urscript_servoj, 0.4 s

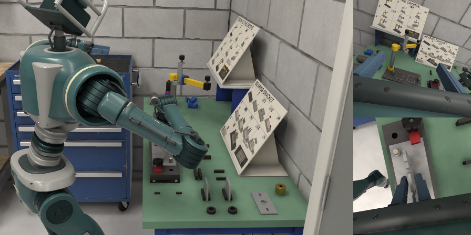R joints 53 42 -68 122 -122 76 14, 397 -68 82, 22 36 -91, 86 -51 0, 19. L joints -2 37 56 126 -85 77 -19, 386 400 357, 87 -48 -12, -47 -88 8, 110. Torso joints 416. Base. Camera -418 -1258 750, 55 75 -36, 82 -58 4
servoj([0.9181, 0.7270, -1.1943, 2.1332, -2.1265, 1.3265, 0.2465]) # right
rq_move(211) # right
servoj([-0.0278, 0.6441, 0.9698, 2.2014, -1.4755, 1.3427, -0.3293]) # left
rq_move(0) # left
set_torso([0.416])
set_base([0.000, 0.000, 0.0000])

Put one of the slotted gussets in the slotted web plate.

servoj([0.9233, 0.7263, -1.1913, 2.1381, -2.1214, 1.3330, 0.2502]) # right
rq_move(195) # right
set_base([0.000, 0.000, -0.0002])
